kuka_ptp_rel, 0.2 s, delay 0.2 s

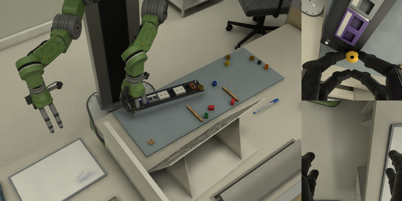R joints 35 -24 81 48 131 133 81, 407 -428 92, 0 0 -100, 97 25 0, 126, tips 18 -74 147, 18 74 147, -18 74 147, -18 -74 147. L joints -35 -3 70 32 39 -111 -80, 478 -102 67, 7 -11 -99, 88 48 0, 17, tips 18 17 146, 18 -16 146, -18 -6 142, -18 6 142. Torso joints 676. Base. Camera 1370 -361 1129, -63 24 -74, 37 93 -2

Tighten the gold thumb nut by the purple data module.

R: PTP_REL {A1 0.01, A2 -0.08, A3 0.05, A4 0.05, A5 0.00, A6 0.02, A7 -0.02}
L: PTP_REL {A1 0.26, A2 1.21, A3 -1.74, A4 0.84, A5 3.01, A6 -3.55, A7 -16.38}
L: GRIP(17.1)
L: SET_thumb({thumb_x 0.1, thumb_y 7.5, thumb_z 1.9})
L: SET_index({index_x 0.0, index_y -11.4, index_z 3.7})
L: SET_middle({middle_x 0.0, middle_y -5.1, middle_z 1.9})
L: SET_ring({ring_x 0.0, ring_y 5.1, ring_z 1.9})
